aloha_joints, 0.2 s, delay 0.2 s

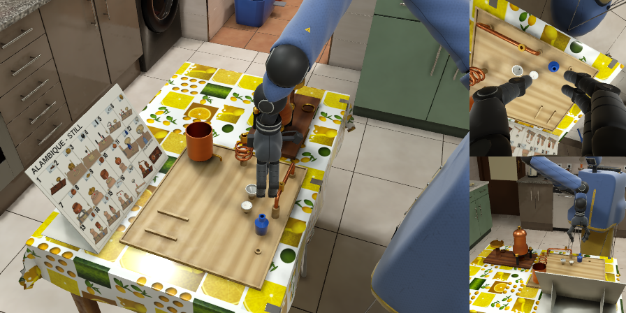R joints 122 6 -108 123 -61 20 71, 514 131 189, 0 0 -100, -71 70 0, 57, tips 0 -41 176, 15 39 178, -15 39 178. Torso joints 580. Base. Camera -27 792 1046, 52 -53 -67, -71 -71 0
[2.137, 0.109, -1.882, 2.140, -1.068, 0.348, 1.237, 0.38, 0.000, -0.041, 0.176, 0.015, 0.039, 0.178, -0.015, 0.039, 0.178, 0.580, 0.000, 0.000, 0.000]

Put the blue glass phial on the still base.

[2.068, 0.062, -1.908, 2.141, -1.050, 0.262, 1.268, 0.38, 0.000, -0.041, 0.176, 0.015, 0.039, 0.178, -0.015, 0.039, 0.178, 0.580, 0.000, 0.000, 0.000]
